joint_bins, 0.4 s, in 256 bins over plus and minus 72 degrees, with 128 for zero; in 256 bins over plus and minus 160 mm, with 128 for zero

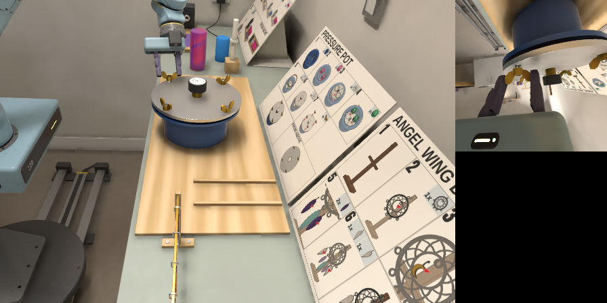R joints -25 35 7 100 -69 83 113, 531 137 144, 12 -64 -76, 98 18 0, 40. Torso joints 447. Base. Camera 565 -737 549, 11 79 -60, 99 -8 8

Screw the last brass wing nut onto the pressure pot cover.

128 128 128 128 128 128 128 181 128 128 128 128
